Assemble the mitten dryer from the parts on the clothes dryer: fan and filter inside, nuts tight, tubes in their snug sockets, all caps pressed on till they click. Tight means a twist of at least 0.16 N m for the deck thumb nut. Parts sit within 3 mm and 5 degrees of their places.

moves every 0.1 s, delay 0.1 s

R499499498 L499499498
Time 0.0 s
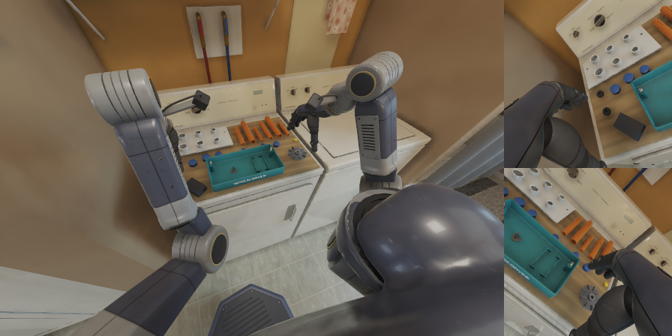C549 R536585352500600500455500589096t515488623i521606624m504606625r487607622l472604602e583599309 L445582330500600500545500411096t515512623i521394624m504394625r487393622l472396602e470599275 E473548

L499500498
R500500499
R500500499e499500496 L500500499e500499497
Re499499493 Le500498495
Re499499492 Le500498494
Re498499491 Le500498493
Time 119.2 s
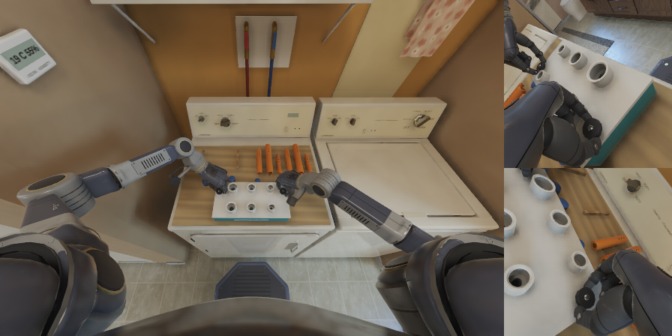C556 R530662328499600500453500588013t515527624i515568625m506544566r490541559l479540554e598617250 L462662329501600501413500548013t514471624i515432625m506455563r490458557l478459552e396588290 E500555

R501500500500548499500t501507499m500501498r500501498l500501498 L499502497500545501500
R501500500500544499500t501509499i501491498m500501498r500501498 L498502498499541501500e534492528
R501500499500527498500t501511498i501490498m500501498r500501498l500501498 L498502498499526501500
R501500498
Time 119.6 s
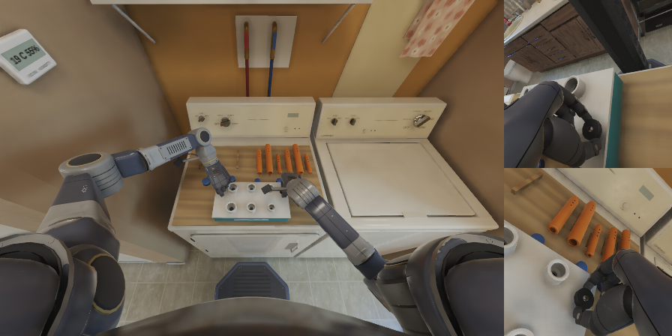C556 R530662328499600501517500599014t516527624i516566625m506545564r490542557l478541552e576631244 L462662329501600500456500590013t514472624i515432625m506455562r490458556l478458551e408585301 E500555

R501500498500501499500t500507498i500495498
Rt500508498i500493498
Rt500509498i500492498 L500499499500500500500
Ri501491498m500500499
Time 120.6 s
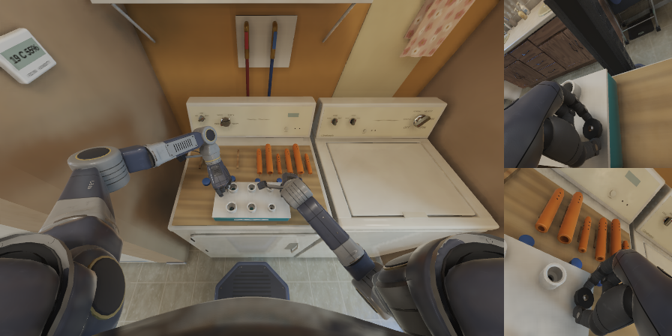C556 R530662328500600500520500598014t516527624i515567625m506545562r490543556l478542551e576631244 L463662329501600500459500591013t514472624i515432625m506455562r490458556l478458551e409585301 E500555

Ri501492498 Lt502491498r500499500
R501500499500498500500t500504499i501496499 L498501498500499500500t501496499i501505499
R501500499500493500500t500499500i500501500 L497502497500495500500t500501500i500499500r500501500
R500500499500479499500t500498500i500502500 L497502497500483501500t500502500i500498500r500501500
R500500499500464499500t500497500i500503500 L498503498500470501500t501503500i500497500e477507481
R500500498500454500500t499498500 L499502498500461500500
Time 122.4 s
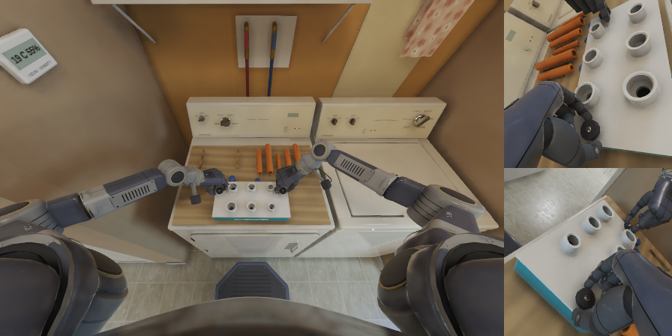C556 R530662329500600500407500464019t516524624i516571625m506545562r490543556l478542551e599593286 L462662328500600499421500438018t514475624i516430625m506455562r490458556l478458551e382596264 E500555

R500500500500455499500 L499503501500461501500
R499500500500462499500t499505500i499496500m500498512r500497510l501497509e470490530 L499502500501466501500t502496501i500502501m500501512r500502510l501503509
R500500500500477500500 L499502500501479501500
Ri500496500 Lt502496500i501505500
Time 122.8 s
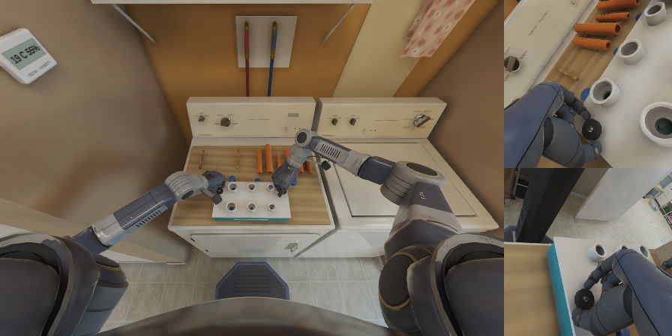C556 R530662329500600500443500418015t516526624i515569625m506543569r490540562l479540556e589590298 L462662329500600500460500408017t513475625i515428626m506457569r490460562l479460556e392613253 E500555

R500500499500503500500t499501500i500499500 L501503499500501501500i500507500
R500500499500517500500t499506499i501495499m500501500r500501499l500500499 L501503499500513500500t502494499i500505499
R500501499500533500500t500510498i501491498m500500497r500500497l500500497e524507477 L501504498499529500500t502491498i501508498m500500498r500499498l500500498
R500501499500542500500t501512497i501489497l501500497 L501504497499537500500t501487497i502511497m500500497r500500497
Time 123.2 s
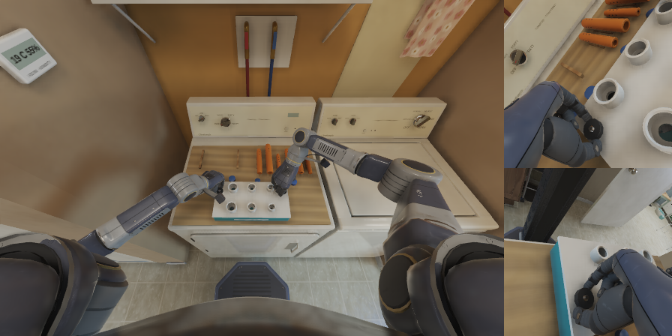C556 R530662329500600500431500427014t514527625i515567625m506543574r490540565l479539559e594591293 L462662329500600500450500413014t515473625i515432625m506457574r490460566l479461560e386605258 E500555

R501500499500543500500t503512497m500500497r500500497l501501497 L500504498500537500500m500500497r500500497l501500497e482450537
R500500499500542500500t504512497i501489498m500500497r500500497e525508466 L500503498500535500500m500500497r500500497e493461533
R500500499500541501500m500500497r500500497l500500498 L500503498499534500500t499489497m500500497r500500497l501499497
R501500499500540501500m500500497r500500497l500500498e519503469 L500503498499534500500
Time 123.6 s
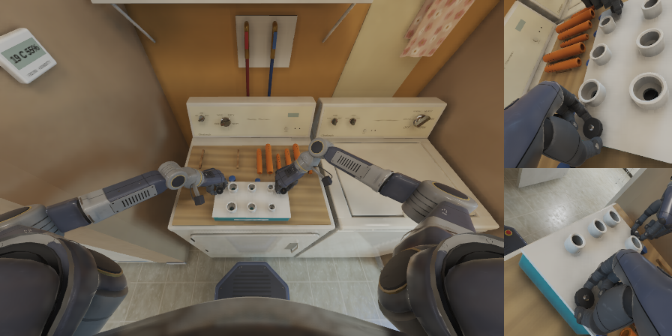C556 R530662328500600500401500483012t515528624i515567625m506543569r490540561l479540556e605595277 L462662329499600501413500451012t516471624i515432625m507456570r490460562l479461556e382588271 E500555

R501501499500540500500 L501503497499535500500t499490497m500500497r500500497l500500498
R501501498500540499500m500500497r500501497l500501498e510506473 L501503497500536500500m500500497l500500498
R501501498500540499500e503518470 L501503497500536500500m500500497r500499497l500500498
R500502498500540499500m500500497l500501498 L500503497499535501500
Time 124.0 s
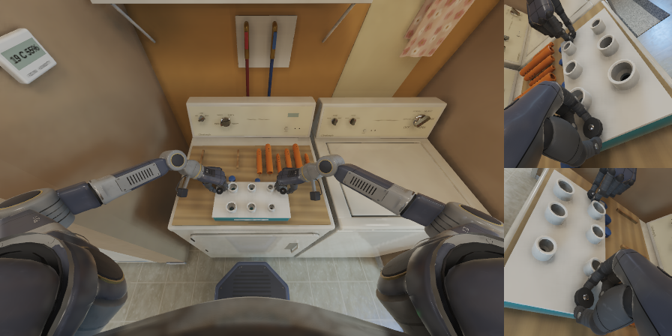C556 R530662328500600500409500543012t515528624i515567626m506544566r490540558l479540553e610598265 L462662329500600501400500501012t515471624i515432625m507456566r490460559l479460553e387590279 E500555

R500502498500540499500e485536469 L500503497499535501500m500500497l500499499
R500502499500541499500i501489497m500501498r500501499 L500503497499536501500m500499498r499499499l500499499
R501502499500545499500 L499503497500539501500e527493532
R501501499500549499500 L499503497500542501500
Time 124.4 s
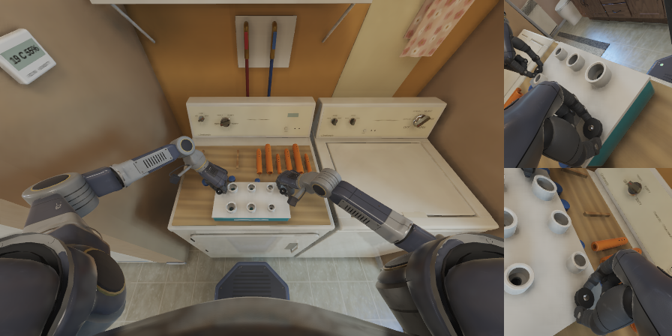C556 R530662328499600500451499587013t514528624i515567625m506544563r490541557l478541552e598617250 L462662329501600501414500552012t515471624i515432625m507456563r490459557l479459552e396588291 E500555

R501501500500550499500t505512497m500501500r499501499l500501499 L499503497500543501500m500499499r500499499l500499499
R501501500499546498500 L498503497500540501500e533493527
R501501498499529498500 L498503497500525501500
hold
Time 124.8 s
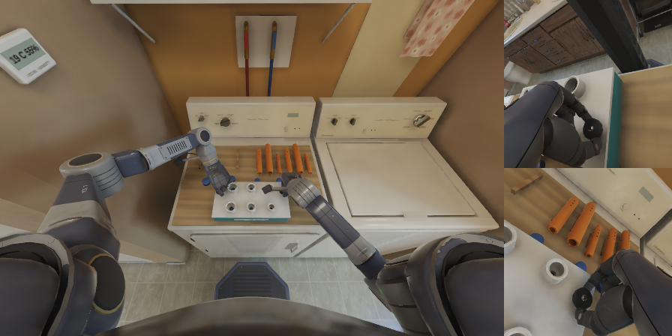C556 R530662329499600501517500599013t512527624i515565625m507545563r490542556l478542551e576631244 L462662329501600501457500590013t516472624i515432625m507455562r490458556l478458551e407585301 E500555

R499501497500502499500t508513497i501492498r500501500
L498503498500501501500t497489497r500499500
hold
hold
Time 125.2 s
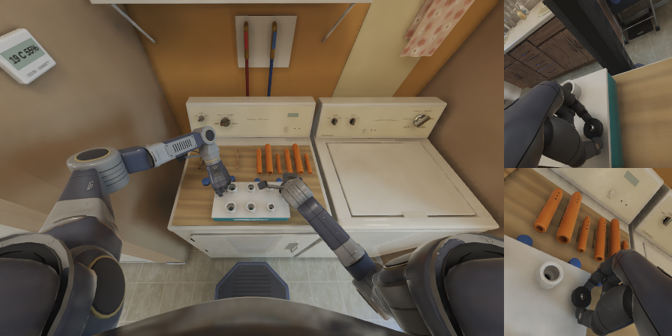C556 R530662329500600501521499598013t513528624i515566625m507545563r490543556l478542551e575631244 L462662329501600500460500591013t516472624i515432625m507455562r490457556l478458551e408585301 E500555

R498500498t506509498i501493498 L497502498t498492498i502508498
R497498499t501503500i500498500 L497501497t500497500i501503500
R497494499t499499500i500501500 L498497498t500501500i500499500
R498490498t499498500i500503500 L498492498t500502500i500498500
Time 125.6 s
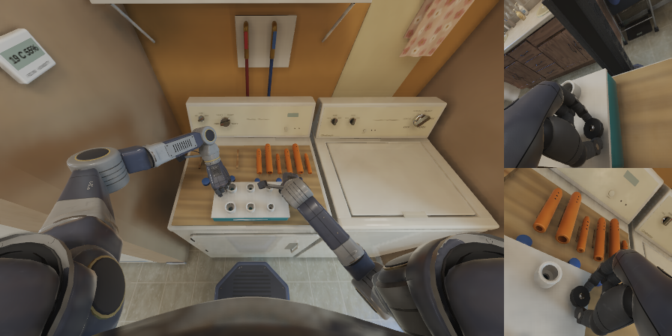C556 R530661329500600501521499598014t513527625i515567625m507545563r490543556l478542551e575631244 L462662329500600500460500592015t516473625i515431625m507455562r490457556l478458551e408585301 E500555

R499485497t500497500i500503500 L499485498t500503500i500497500
R500484498t500496500i500503500 L500482498
R501489498t501496500m500499505r500500503l500499501 L501488499t500503500i500499500m500501503r500501502l500501501
R501496498t502498500m500498507r500499504l501498505 L501495499m500502507r500502505l501503503
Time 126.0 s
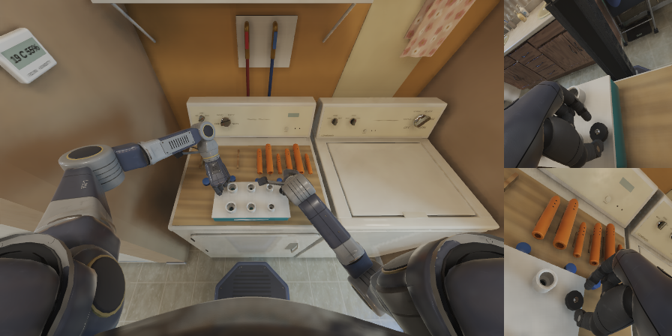C556 R531655328500600501521499598020t513523624i515570625m507545564r490543557l478542551e574632246 L462656329500600501460500592019t516476624i515429625m507455563r490457557l478458551e407583301 E500555

Rm500498508r500498507l501497505 Lt499502500m500502507r500501504l501502505
R500500499m500500506l501498505 Lm500501507r500503504l500501503
Rr500500503l500499504 Lm500500505r500502504l500500502
Rr500500502l500500503 Lm500500502l500500502
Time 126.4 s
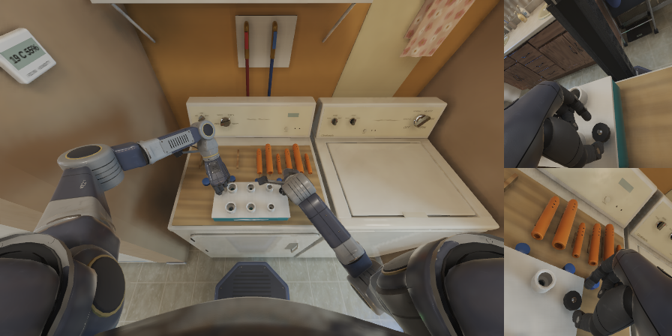C556 R530655328500600501521499598020t514522624i515571625m507543573r490541563l479539557e573632246 L462656328500600500460500592020t515477624i515429625m507457572r490461562l478461555e406582301 E500555

Rm500500501r500500502 Lm500500501
Lt500504501i501495501m499500505r500499501l500500502
Rr500499501 Lt500514502i500484502m499495523r500499501
Rr500499501 Lt500526500i506474500m498475543r500499501l500500502
Lt500528497i507475498m499451544r500500501
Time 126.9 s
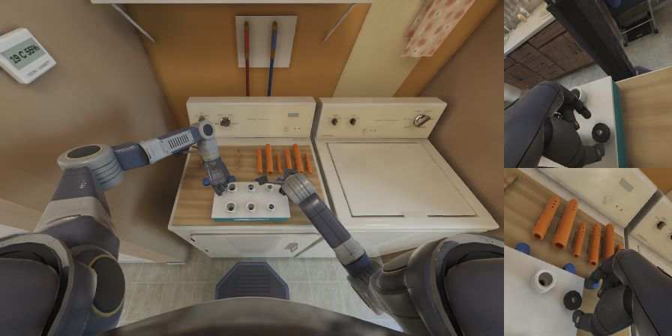C556 R530655328500600501521499598020t514522624i515571625m507543574r490541566l478539559e573632246 L462656328500600500460500592036t515487626i515417627m506456589r490460565l478461558e406582301 E500555

Lt500521497m499444526r500500501l501500501
Li504492498m502467507
Lm502482500
hold
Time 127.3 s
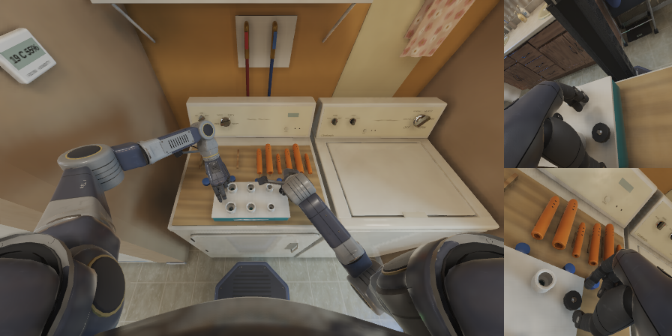C556 R530655328500600501521499598020t514522624i515571625m507543574r490540566l478539559e574632246 L462656328500600500460500592096t515512623i523396624m505400625r490460566l479461559e406582301 E500555

hold
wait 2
Rt500499500i500502500m500500501
Rt500493501i501509501m499501507
Rt500481502i503520502m498511532
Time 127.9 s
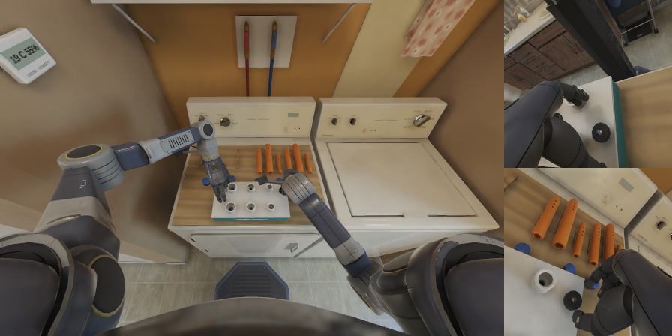C556 R530655328500600501521499598021t514522624i515572625m507543574r490540566l478539559e574632246 L462656328500600500460500592096t515513623i524395624m506394626r490460566l479461559e406582301 E500555

Rt501473500i506527500m498539547
Rt501474497i507523498m499553540
Ri506513497m502548518
Rm502527502
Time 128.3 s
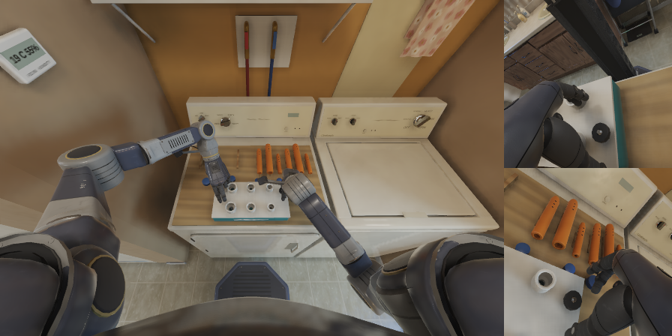C556 R530655328500600501521499598087t515493624i522602625m504588626r490540566l478539559e574632246 L462656328500600500460500592096t515513623i524395624m506394626r490460566l479461559e406582301 E500555

Ri501503499m501512499
hold
Rm500502500
hold
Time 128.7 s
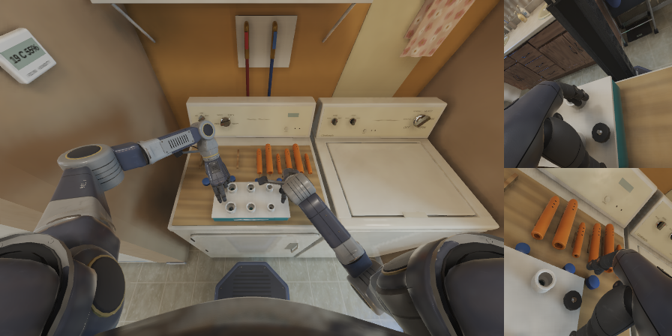C556 R530655328500600501521499598096t515488623i524604625m506606625r490540566l478539559e574632246 L462656328500600500460500592096t515513623i524395624m506394626r490460566l479461559e406582301 E500555

Rt500504501i500498501m500499500 Lt500495501i500502501m500502500
R499499498500495500500t500515502i500490501m500490500 L500498498500495500500t500485502i500514502m500510500
R497499498500488500500t500516501i500488500m500488500 L501496498500488500500t500484501i500515501m500512500e492500495
R497498499500477500500t500513500i500490499m500489499 L501496498500476500500t500487500i500511500m500511500e482501487
R498499499500465500500t500510500i500491500m500488500e542479508 L500497497500464500500t500490500i500509500m500512500e473504477
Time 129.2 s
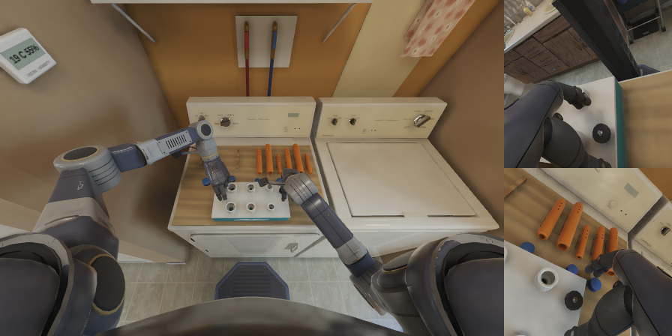C556 R529655328500600500507500600076t515503625i523593626m506596625r490540566l478539559e579629246 L462655328500600500448500586076t515497625i524409626m506404625r490460566l479461559e402583298 E500555

R499499498500460500500t500514500i500488500m500488500 L500498497500457500500t500486500i500511500m500512500
R500499498500461500500t500514500i500488500m500488500 L500499498500454500500t500486500i500510500m500512500e468507465
R501499499500471501500i500489500m500488500 L500499499501452499500i500510500m500512500
R501499500500483501500t500502500i500495500m500493500 L499499499501452500500t500498500i500505500m500505500e473500464
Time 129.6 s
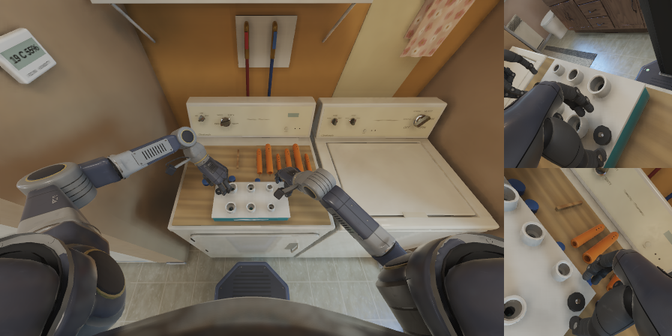C556 R529655328501600500453500588047t515518625i523579625m506581625r490540566l478539559e597618251 L462654328499600500406499535047t515482625i524421626m506419626r490460566l479461559e388585283 E500555

R500499499500492501500t500501500i500496500m500495500 L500499499500455500500t500499500i500505500m500506500
Rm500499500 L500499499500459499500t500498499i500503499m500502499e484491479
Rt500499500i500499500 L500500499500462500500t500501500m500501500e488492484
Rt500502500i500499500m500499500 L500500498500464500500t500499500i500502500m500501500e494511479
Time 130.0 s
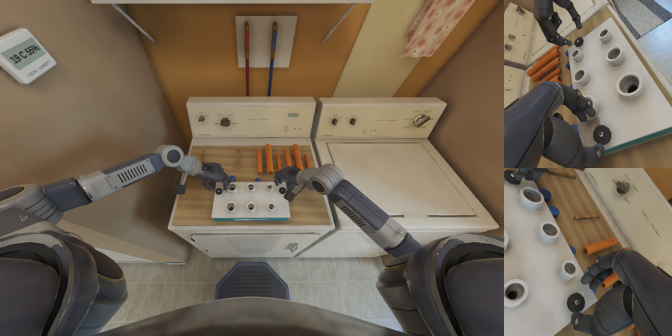C556 R529654328500600500444500583039t515520625i523574625m506575625r490540566l478539559e599616252 L462654328499600500405499470038t515479624i524427625m506426625r490460566l479461559e381582273 E500555

Rt500501500 L502500498500464499500t500501500i500500501e501532473
Rt500503500i500498500 L501499499500463500500t500497500i500501500e508542473
Rt499500500i500499500m500499500 L500499499500460501500t500499500i500499500m500501500
L500499500501457501500
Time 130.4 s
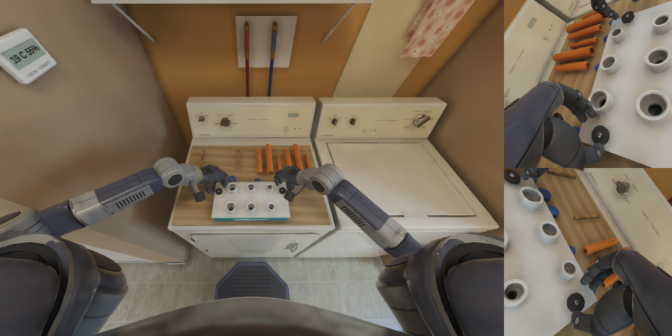C556 R529655328499600500444500583037t515521625i523572625m506574625r490540566l478539559e599616252 L462654328500600499435499424036t515479624i524428625m506427625r490460566l479461559e383599261 E500555

Rt500499500i500501500 L500499501501454501500t500501500i500499500
L499500501500454501500
L499500499500459501500
L499501498500468501500
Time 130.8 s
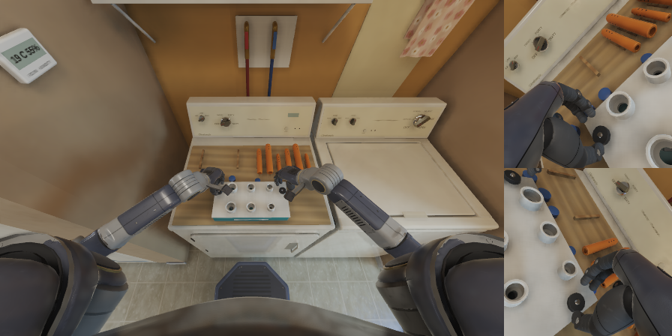C556 R529654328499600500444500583037t515521625i523573625m506573625r490540566l478539559e599616253 L462654329501600500496500400037t515479624i524427625m506427625r490460566l479461559e400619256 E500555

L499501498499481501500
L499501498499492501500e508504506
hold
hold
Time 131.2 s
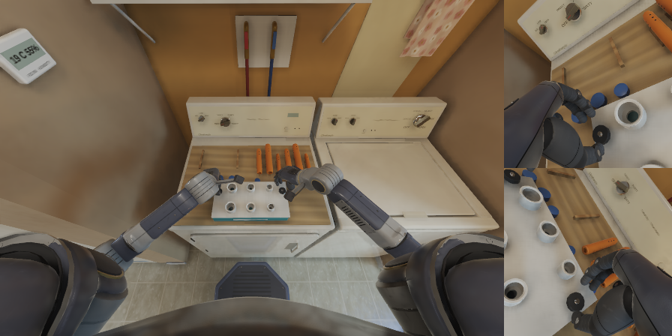C556 R529654328499600500444500583037t515521625i523573625m506573625r490540566l478539559e599616252 L462654328500600500521500402037t515479624i524427625m506427625r490460566l479461559e405623257 E500555

L500500499500500501500
hold
hold
L500500498
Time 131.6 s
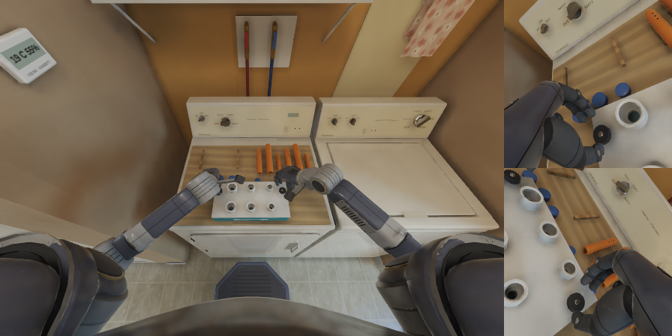C556 R529654328499600500444500583037t515521625i523573625m506573625r490540566l478539559e599616252 L462654328499600500521500402037t515479624i524427625m506427625r490460566l479461559e406623258 E500555

hold
R500501499 L499501499
R500503500 L499503499
R501509500 L499509499
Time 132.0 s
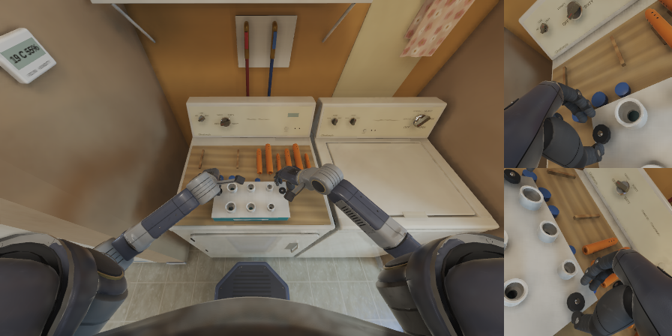C556 R529655328499600500444500583037t515521625i523573625m506573625r490540566l478539559e599616252 L462655328499600500521500402037t515479624i524427625m506427625r490460566l479461559e405623257 E500555

R501514500 L500514499
R500514500 L500515499
R500511499 L499512499
R500507499 L500507498
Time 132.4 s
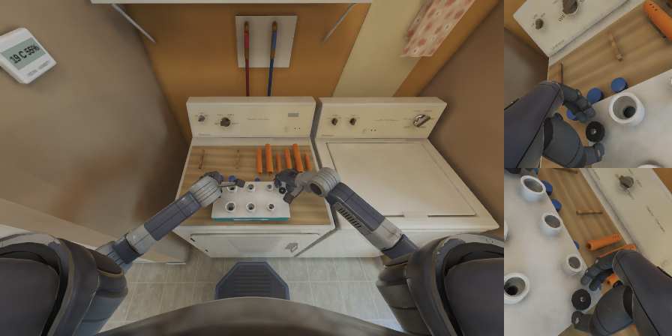C556 R529661329499600500444500583037t515521625i523573625m506573625r490540566l478539559e598617251 L462661328499600500521500402037t515479624i524427625m506427625r490460566l479461559e405623255 E500555

L500503498
hold
Rt500502500i500498500m500499500 Lt500499500i500502500m500502500
Rt500505500i500495500m500490500 Lt500495500i500505500m500505500
Rt500505500i500495500m500495500 Li500505500m500505500
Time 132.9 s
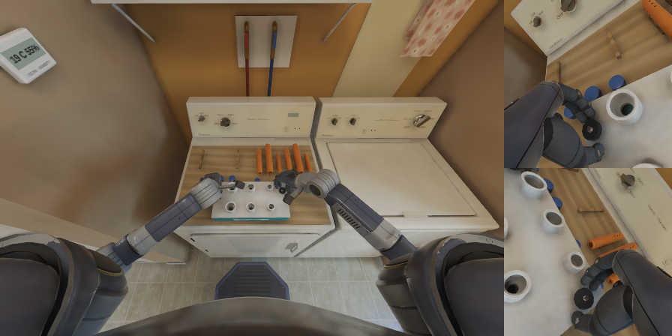C556 R529662329499600500444500583035t515522625i523572625m506572625r490540566l478539559e598617250 L462662328499600500521500402035t515479624i524428625m506428625r490460566l479461559e405623254 E500555

Rt500505500i500495500m500495500 Lt500496500i500505500m500505500
Rt500505500i500495500m501500500 Lt500496500i500505500m500505500
Rt500501500i500499500 Lt500496500
Rt500505499i500498499m500497499r500500499 L500500499t500499500i500500499m500500499
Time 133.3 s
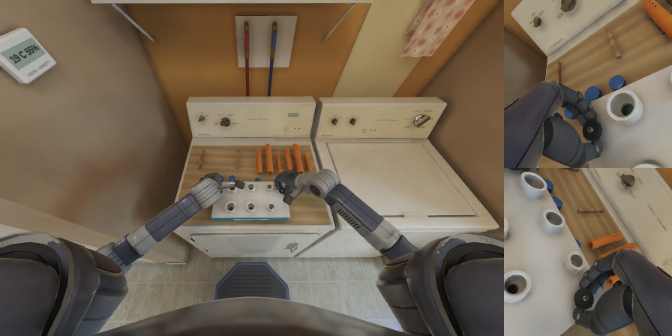C556 R529662329499600500444500583026t515526625i524566626m506567625r490540566l478539559e598617250 L462662328499600500521500402025t515474624i524434626m506434626r490460566l479461559e405623254 E500555

Rt500509497i500497498m499495498r500500497l501501498 Lt500497499i500503499m500502499
Rt501511497i499495499m499494498 Lt501492498i499505499m500505498r500500498l500500498
Rr500500497l501500497 Lt501489497i499507499m500506498r500500497
Rt501511497i499494499m500494498r500500497l500500498 Ll501500497
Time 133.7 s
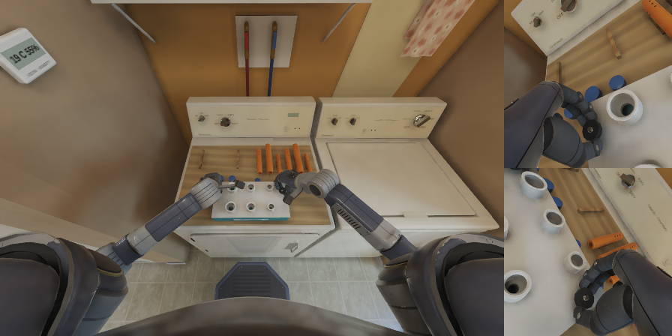C556 R529662329499600500444500583024t515527624i523566625m506566625r490540563l479540557e598617250 L462662328499600500521500402023t515473624i524435626m506435625r490460564l479461558e405623255 E500555

Rl500500498 Lm500506498r500500497
Rr500500497l500500498 Lr500500497l501499498
Rl500501498 Lr500500497l500500498
Ri500495499r500501497l500501498 Lr500500497l500500498
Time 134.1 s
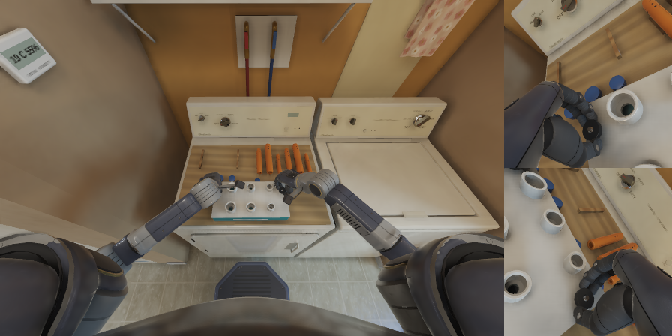C556 R529662329499600500444500583023t516527624i523566625m506566625r490540560l479540554e598617250 L462662328499600500521500402023t515472624i524435626m507435625r490460561l479460555e405623254 E500555

hold
Rr500501498l500501498 Lr500499497l500499498
hold
hold
Rr500501499 Lr499499499l500499499
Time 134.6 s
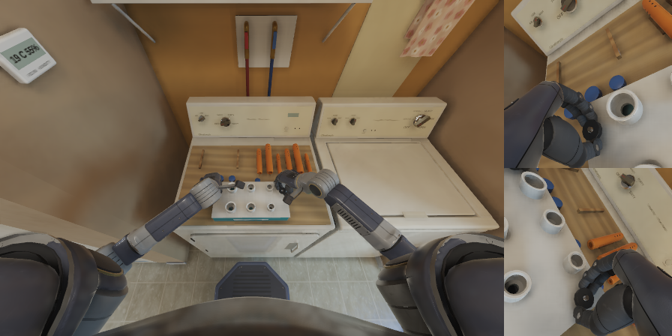C556 R529662329499600500444500583023t516527624i524566625m506566625r490542556l478542551e598617250 L462662328499600500521500402023t515472624i524435626m507435625r490459557l478459552e405623254 E500555

hold
R500499500
Rr499501499l500500499 Lr500499499l500499499
R500499499
hold
L500499499500503500500t501486496i499508497m499508497r500499500
L500499499500513500500t502478493i498512496m499511496
L500499499500522500500t502477493i498512496
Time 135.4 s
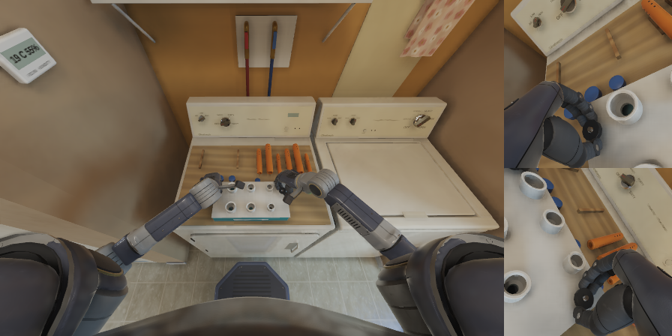C556 R529662329499600500444500583023t516527624i524565625m506566625r490543556l478542551e598617250 L462662328499600500517500401022t515472624i524435625m506435625r490457556l478458551e403621255 E500555

L500499498500525500500e471476504
L500499498500523499500t502477492
L500499499500518499500
L500499499500514500500
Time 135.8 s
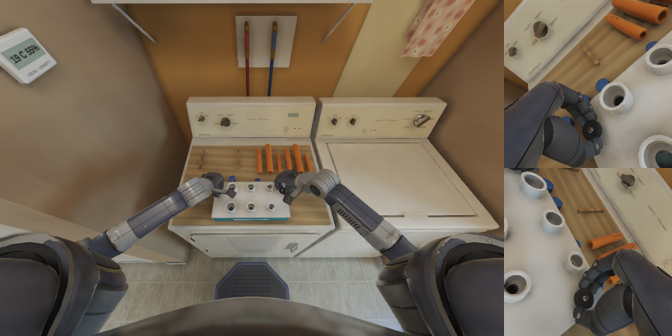C556 R529662329499600500444500583023t516527624i524565625m506565625r490543556l478542551e598617250 L462662328499600500482500402021t516471624i524435625m506436625r490457556l478458551e392612256 E500555

L500499499500512500500
L501499499500512500500t500478492i498513496
L501499499500512500500
L500499499500512499500
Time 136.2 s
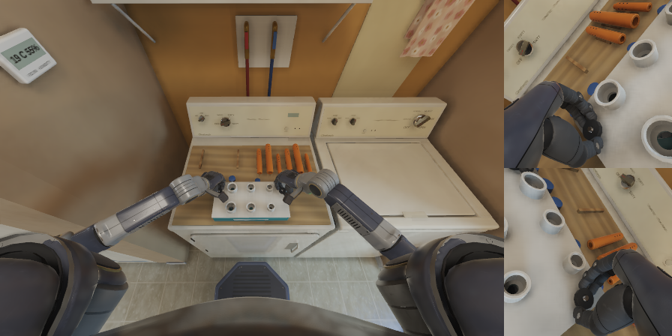C556 R529662329499600500444500583023t516527624i524565625m506565625r490543556l478542551e598617250 L462662328499600500464499407021t517471624i523435625m505436625r490457556l478458551e387606259 E500555

L500499499500512499500
L501499499500510500500t498478492i499513496
L501499499500506500500
hold
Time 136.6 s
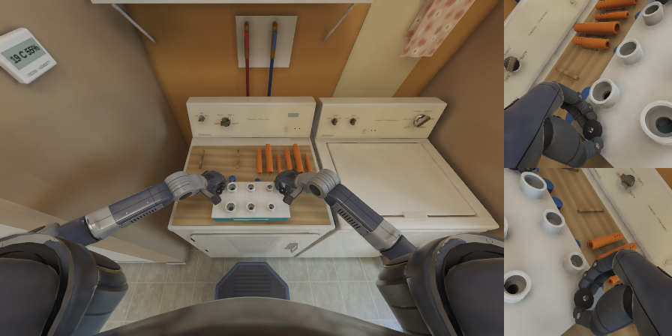C556 R529662329499600500444500583023t516527624i524565625m506565625r490543556l478542551e598617250 L462662328499600500450500414021t517472624i524435625m505436625r490457556l478458551e384600261 E500555

hold
L501499498500505500500e496489507
L501499498500510500500
L501500498500512500500
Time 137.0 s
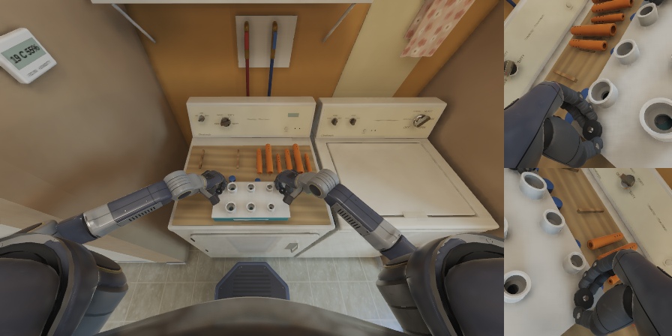C556 R529662329499600500444500583023t516527624i524565625m506565625r490543556l478542551e598617250 L462662328500600500445500417021t517472624i524435625m505436625r490457556l478458551e383596264 E500555

L501499498500513500500
L501499498500513500500t497478492
L501500498500512500500
L501499498500512500500
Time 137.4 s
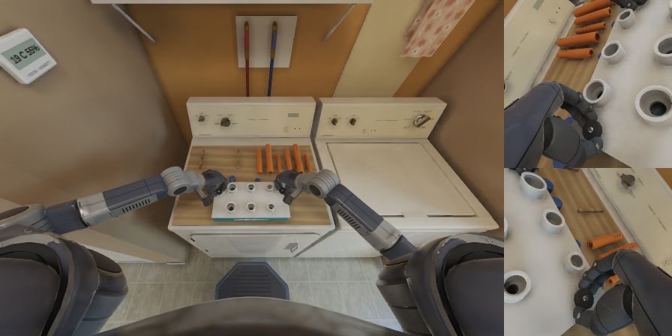C556 R529662329499600500444500583023t516527624i524565625m506565625r490543556l478542551e598617250 L462662328500600500430500428021t517472624i524435625m505436625r490457556l478458551e381587269 E500555

L501499498500512500500
L501500498500512500500
L501499498500512500500e503477518
L500499498500508500500t495478492m501510496
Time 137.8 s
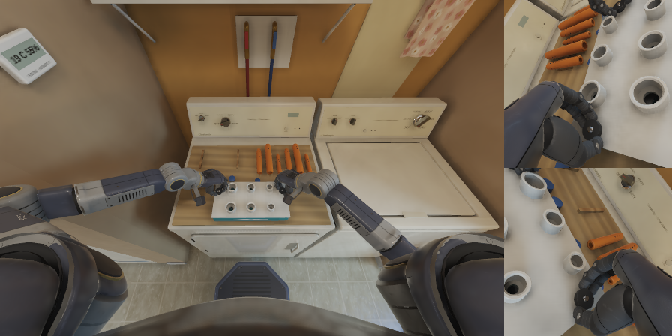C556 R529662329499600500444500583023t516527624i524565625m506565625r490543556l478542551e598617250 L462662328500600500419500441021t517471624i524435625m505436625r490457556l478458551e381577276 E500555

hold
L501499498
hold
Lt495483495i499510497m500507497
L501499498500499500500t498494498i500503499m500502499
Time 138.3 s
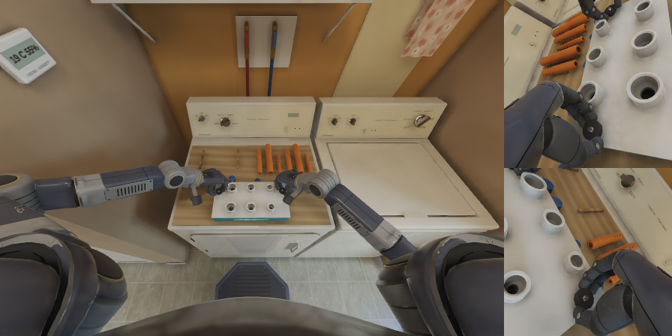C556 R529662329499600500444500583023t516527624i524565625m506565625r490543556l478542551e598617250 L462662328500600500417500445021t518472624i524435625m506436625r490457556l478458551e381576277 E500555

L501499498500496500500t500501500i500499500m500499500
L501500497500488500500t500502500i500498500m500498500
L502500497500478500500t500503500i500497500m500497500
L502500498500469500500t500504500i500496500m500497500
